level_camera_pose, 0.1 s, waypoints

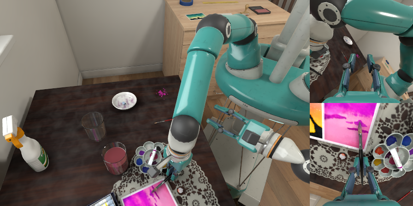R 65 620 278, -6 100 -5, -67 0 74, 8. L 180 421 359, -68 14 72, 45 -70 56, 32. Camera 640, 1 72 70, 100 -1 0
R516655320494600495433500574008 L545605340432514572545430556032

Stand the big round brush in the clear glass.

R511642316491599487429503570000 L545605340432514572544430556032
